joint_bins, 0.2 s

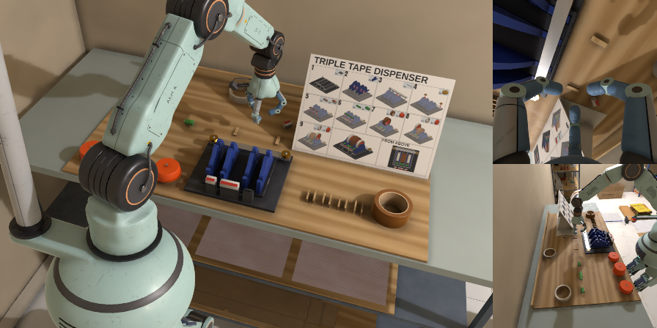R joints 15 37 87 3 49 -14, 528 -146 119, 0 0 -100, 100 -4 0, 40, tips 0 -28 132, 24 14 133, -24 14 133. Torso joints 280. Base. Camera -612 -445 1035, 69 21 -69, 32 -95 3

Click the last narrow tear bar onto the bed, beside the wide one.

127 136 115 126 132 101 72 128 128 128 128 128 128 128 128 128 128 128 128 128
